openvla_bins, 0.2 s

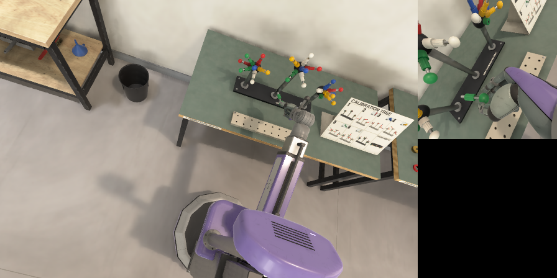R 398 -192 1253, -59 -52 62, 66 13 74, 19, tips 15 29 122, 23 65 123, 6 63 124, -8 29 70, -17 31 62. Base. Camera 1960, 20 -33 -92

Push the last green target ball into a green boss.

158 137 135 127 117 146 12 128 128 128 128 128 128 128 128 128 128 128 128 128 128 128 128 128 128
